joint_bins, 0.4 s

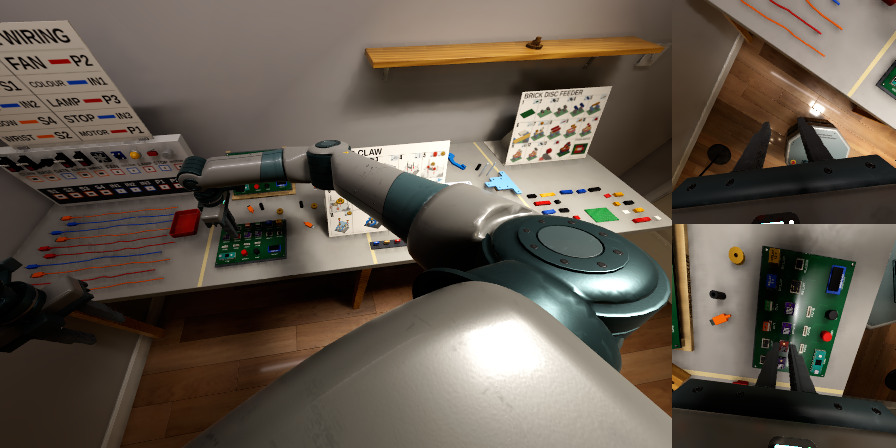R joints 70 7 -84 68 69 -85 -4, 670 20 51, 1 0 -100, -91 42 -1, 17. L joints 98 61 -119 118 -97 69 73, 505 355 126, 0 0 -100, 27 -96 0, 50. Torso joints 779. Base. Head -33 54. Camera 118 -37 694, 49 -32 -81, -55 -84 0

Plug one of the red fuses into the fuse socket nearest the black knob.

127 171 134 197 132 112 152 34 128 128 128 128 128 128 128 99 128 128 128 128 128 128
